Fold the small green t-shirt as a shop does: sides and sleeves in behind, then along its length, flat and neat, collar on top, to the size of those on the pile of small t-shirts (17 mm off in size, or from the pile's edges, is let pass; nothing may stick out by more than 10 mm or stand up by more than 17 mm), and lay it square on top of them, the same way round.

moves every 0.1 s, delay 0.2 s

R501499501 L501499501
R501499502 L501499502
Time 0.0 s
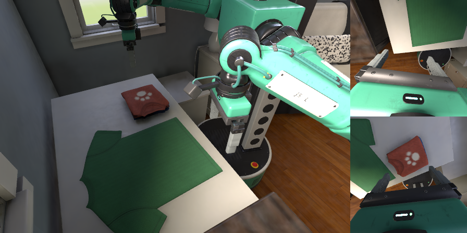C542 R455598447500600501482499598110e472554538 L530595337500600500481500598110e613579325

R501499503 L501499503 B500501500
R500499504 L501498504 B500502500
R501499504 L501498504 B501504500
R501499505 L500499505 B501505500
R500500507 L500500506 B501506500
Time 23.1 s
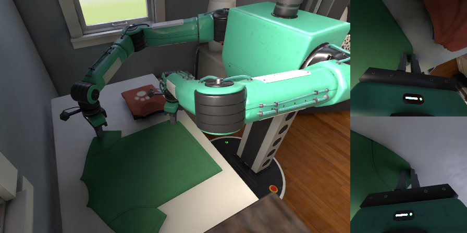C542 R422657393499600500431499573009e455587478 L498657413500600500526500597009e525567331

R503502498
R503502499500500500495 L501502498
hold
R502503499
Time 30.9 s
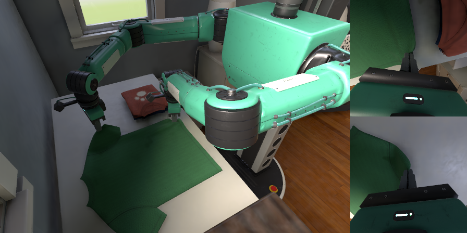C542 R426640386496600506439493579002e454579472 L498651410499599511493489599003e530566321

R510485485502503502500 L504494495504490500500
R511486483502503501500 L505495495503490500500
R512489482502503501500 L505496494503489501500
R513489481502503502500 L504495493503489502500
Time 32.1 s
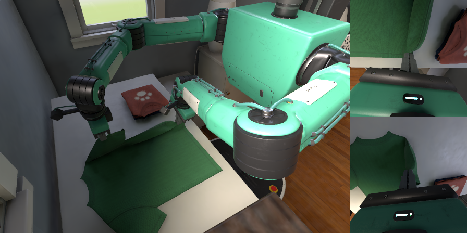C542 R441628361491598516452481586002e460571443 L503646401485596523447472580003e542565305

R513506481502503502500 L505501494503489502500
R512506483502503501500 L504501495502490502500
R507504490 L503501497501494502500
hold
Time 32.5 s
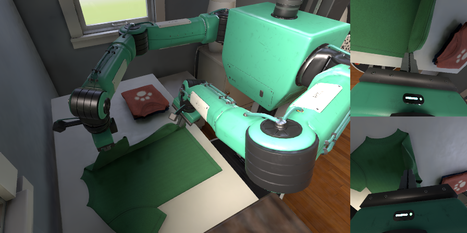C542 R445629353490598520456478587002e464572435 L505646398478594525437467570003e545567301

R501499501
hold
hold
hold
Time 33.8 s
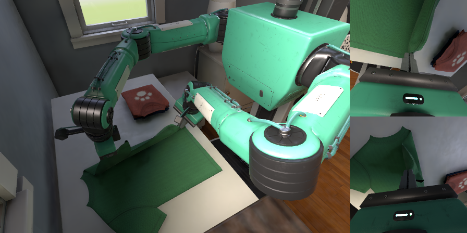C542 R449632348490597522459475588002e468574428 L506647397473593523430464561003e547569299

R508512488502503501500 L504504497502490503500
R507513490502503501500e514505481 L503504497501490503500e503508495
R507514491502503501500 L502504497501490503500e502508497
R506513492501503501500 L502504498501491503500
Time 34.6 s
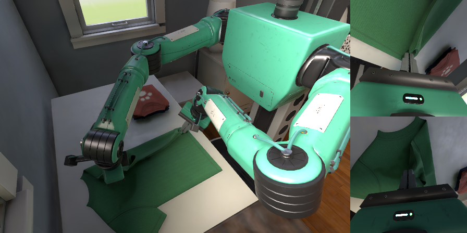C542 R454644339490595529467469589002e478580413 L508651394460590519418456537002e550578296

R502511499501502501500 L501504500500494502500e505522497
R501510499501502501500 L501503500500494502500e505523499
R502510500501502501500 L501503501500494502500
R502509501 L501503500500495502500e504519501
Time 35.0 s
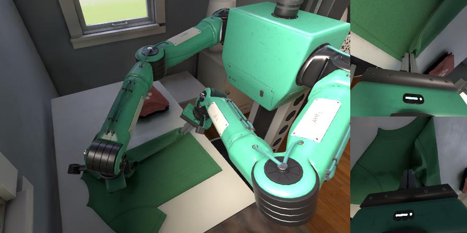C542 R455650337489594531470467590002e482583410 L508652393455588515417452529002e551586296

R501508501501501500500 L500502501500495502500e505520499
R501506501501501500500 L500502501501496501500e505518501
R501503501
hold
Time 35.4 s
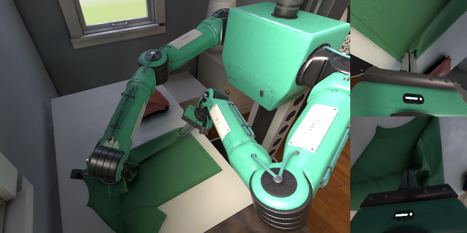C542 R455653337490594533472466590002e484585408 L508653393452587513416450523002e552592296

hold
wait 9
R500497503
R500495504
R500494505
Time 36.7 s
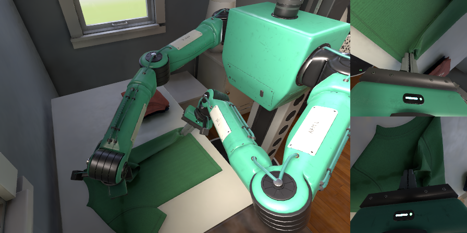C542 R455654337490594533472465590002e484586408 L508654393452587513416450522002e553594296

R500494505500501500500
R500496505
R500498505
R499500505
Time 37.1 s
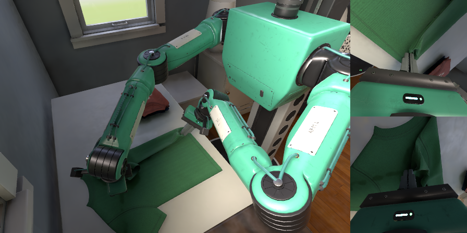C542 R455652338490594533473466590002e482585410 L508654393452587513416450522002e553594296

R499501505
R499502504
R500502503
R500501502
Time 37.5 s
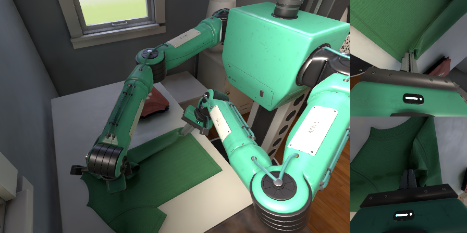C542 R454652340490594533473466590002e480585411 L508654393452587513416450522002e553594296

hold
hold
hold
hold
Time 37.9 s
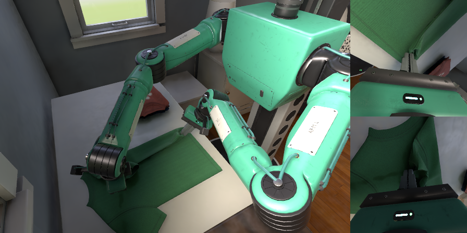C542 R454653340490594533473465590002e480586412 L508654393452587513416450522002e553594296

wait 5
R502499500498500500512 L501500501499500498512e500504502
R502499499496500499518 L502500501498500495518e500508502
R502500499495500498500 L503499501498500493500e501511503
R502500498494500498504 L504499500498500492504e501512504
R503500497493500498500 L505500500497500491500e497506505
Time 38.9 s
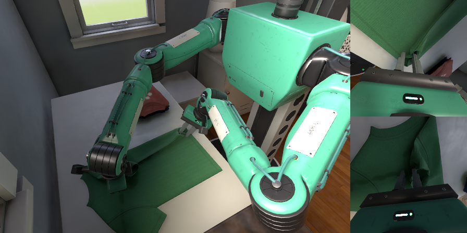C542 R454653339491595530472469591020e479586413 L509654393456589512414455523020e552596297

R503500497493500498500 L504500500497500490500
R502499498494500498500 L503499500497500490500
R503499497494500498500 L504499500497500491500
R502499497494500498500 L504499500498500493500
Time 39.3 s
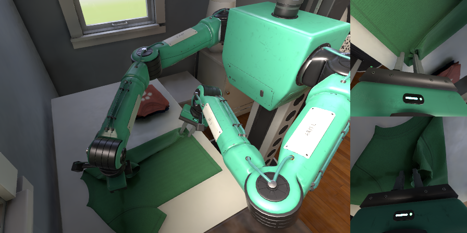C542 R455654337494598519471480594024e475586418 L510654393471596507408470524025e550598300

R502499498496500499500 L503499500498500494500
R501499500498500499500
hold
hold
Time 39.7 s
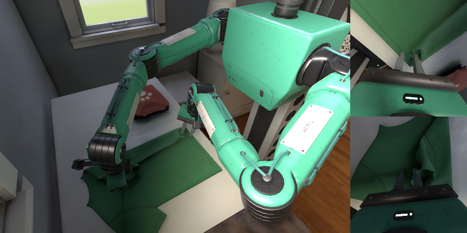C542 R456654336496599513471486595024e474587420 L511654393480598505405479525025e548596301

hold
R501499500499500500500 L502499500500500499500
R502499499 L503500500500500498500
R502500497498500500500 L503500499499500498500
R503500496 L504500499499500497500
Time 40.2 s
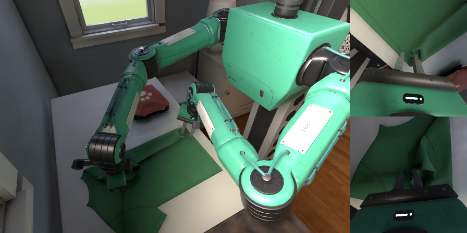C542 R456654336496599513471487595024e474587420 L512654392480598505405480525025e548596301

R503500496498500499500 L505500499499500497500
R504500494497500499500 L506500499499500496500
R504500493497500499500 L508500499499500496500
R504499492497500499500 L508500499499500496500
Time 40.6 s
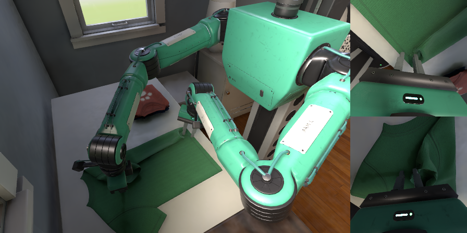C542 R457654334497599510471489595024e474588420 L513654392484599504404484525025e548596301

R505499491497500499500 L509500498499500496500
R506499491497500500500 L510500498499500495500
R506499490497500500500 L510500498499500495500
R505499490497500499500 L509500498499500496500
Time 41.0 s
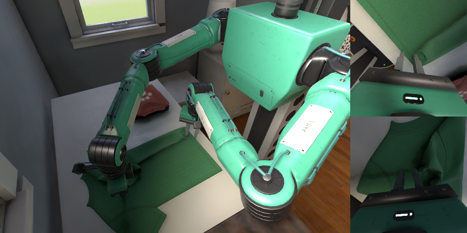C542 R458655330499600505471495595024e476589418 L517654391491600502404491525025e548596301

R505500491498500499500 L509499499499500497500
R505500492498500500500e506497493 L509499499499500497500
R504499493498500500500e506499493 L508499499499501497500
R502498495498500500500e505502493 L506499499499501498500
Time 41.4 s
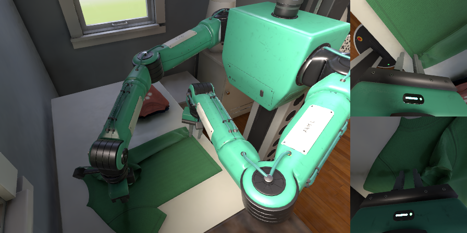C542 R461655325500600502470498596024e478588415 L521655390497600501403497525025e549596301

R502499498e503500496
Re502500497
R501498501
hold
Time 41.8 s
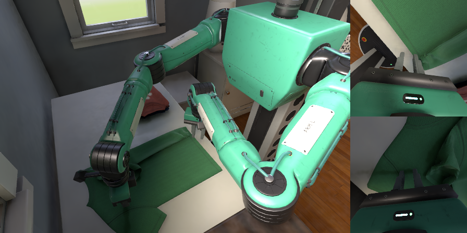C542 R461655323499600500470500596024e479588414 L523655389500600500403500526025e549596300

R501498501
R500494501500502500500 L500497501500501500500
R500490501500504500503 L499495501500502500500
R499486503500506500500 L497493501500503500500
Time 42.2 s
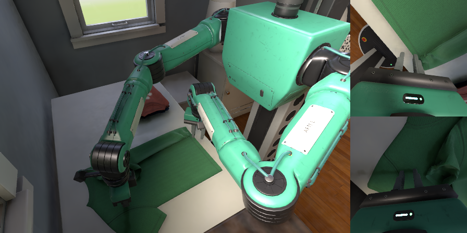C542 R461655323499600500470500596024e479588414 L523655389500600500403500526025e549596300

R497484505500508500503 L496492500500504500497
R495484508500510500500 L493492500500505500500
R493484511500511499503 L491492500500505500500
R491485515500511499500 L488492499500505500500e496490502
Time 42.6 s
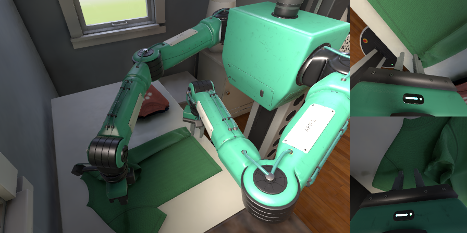C542 R461649323499600500479500598029e477586415 L521652389500600500405500530024e548594300

R488486519500512500503 L485492499500506500500
R486488522500513500500 L483493499500506500500
R485490524500513500503 L482495498500506500500
R484494525500513500500e486495522 L481497498500507500500
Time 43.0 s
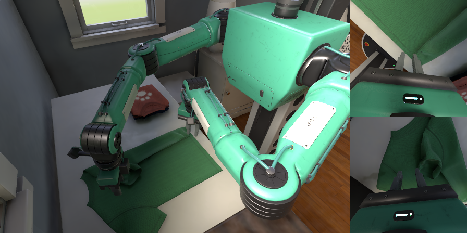C542 R456643329500600500496500600035e472583421 L516649388500600500408500538022e547590301

R483497526500513500503e487497522 L480498499500507500497
R484501526500514500500 L481499499500507500500
R485504524500514499503 L482501499500506500500
R487509521500513499500 L484504499500506500500
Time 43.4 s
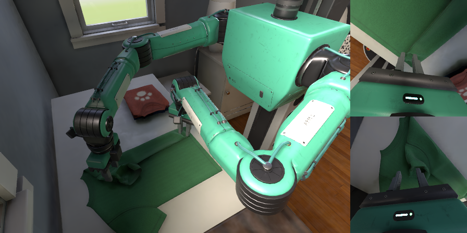C542 R448641341499600499519501598041e464582435 L506647387501600500412500548019e544589303

R489511518500512500503 L486506499500506501500
R492513515500511500500 L489507499500506501500
R495514511500511500500 L492507499500506500497
R497515508501510500500 L495508500500505500500
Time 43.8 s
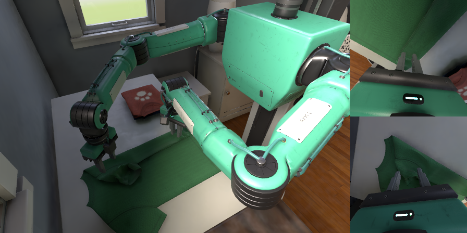C542 R443645349500600499536501593047e462584441 L500649387501600500417500555019e543589305

R499516505501508500503 L497508500500504501500
R500514502500507500500e502506498 L498507500500503501500
R502511501500505500500 L500505501500502500500
R503505500500503500500 L502503502
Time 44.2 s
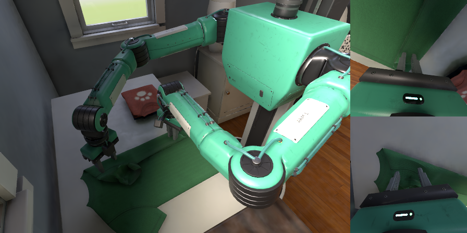C542 R441652353500600500550500586050e461588444 L497653386500600500422500562016e542591306

R503501499
R503499498 L503499501
R505499498 L505499502
R506499497 L506500503
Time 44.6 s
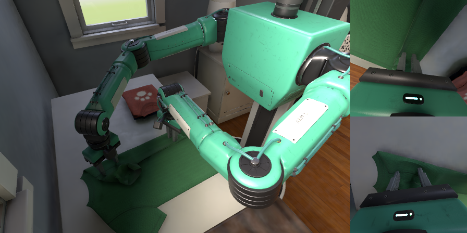C542 R442655353500600500554500584050e462589443 L497655387501600500423500563016e542592306

R506499497 L506500503
R507500497 L507500503
R509500496 L508500503
R510499494 L509500504
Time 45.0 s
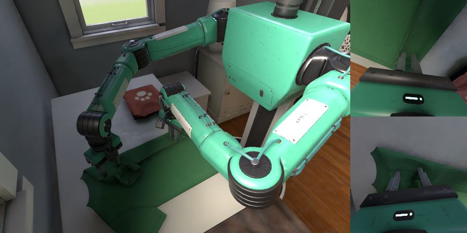C542 R444655351500600500554500584050e462589442 L499655388500600500423500563016e542592306

R511499493 L509499504
R512499493 L510499505e499499501
R513499493 L511500505e500498499
R514499492 L512500506
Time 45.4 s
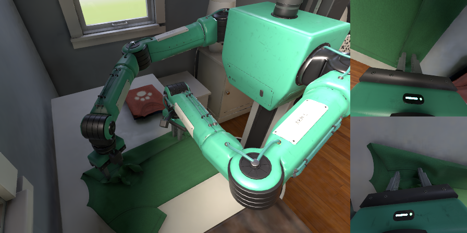C542 R448655349500600500554500584050e463590440 L502655389500600500423500563016e543593306

R515499491 L513499506
R516499491 L514499506
R516499491 L514499506
R517499491e505499490 L513500506
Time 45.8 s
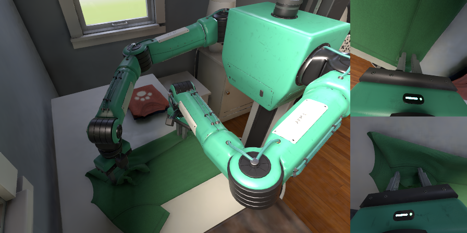C542 R454655344500600500554500584050e465591436 L508655392500600500422500563016e543593306

R517499490e506499489 L513500507
R516498491e506500489 L513499506
R516499492e506501490 L513499506
R515499492 L512500506
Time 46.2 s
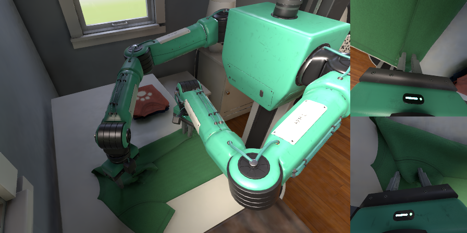C542 R461655340500600500554500584050e467590432 L514655394500600500422500563016e542593306

R513499492 L511499505
R511499494 L509499504
R509499495 L507500504
R505499498 L505500503
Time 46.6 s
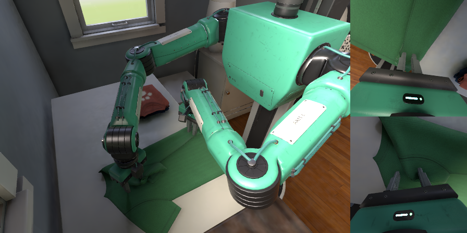C542 R466655337500600500554500584050e469590429 L518655396500600500423500563016e542594307

R502499500
hold
hold
hold
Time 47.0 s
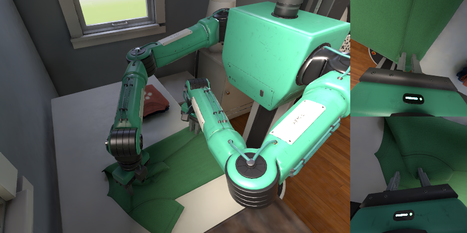C542 R469655335500600500554500584050e469591428 L520655397500600500423500563016e542594307

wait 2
R500493501500497500500 L500495500500502500500
R500485501500493500500 L501490500499503500500
R500479502499490500500 L501486501499503500500
R500477503499489500500 L501483501500504500500
R498475504500487500500 L501481500500504500500
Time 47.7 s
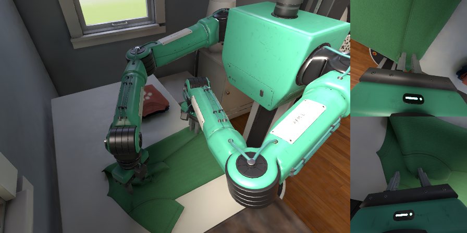C542 R468651335500600500548500588050e469588428 L520653397501600500424501565016e541592307

R498472505500485500500e496483503 L501481499500505500503
R496471507500483500500 L501479499500505500500
R494471509500482501495 L502478500500506500500
R493473512500482501500 L503479500500506500500
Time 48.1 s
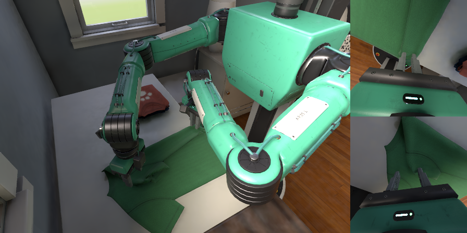C542 R467640337500600499528501596050e466581431 L520645396500600500429500570019e541587307

R492473514500482500495 L503480499500506500505
R490475516500482500500 L503480498500506500500e502485495
R488477518500481500497 L503480498500506500503
R487479519500482500500 L504482498499506500500
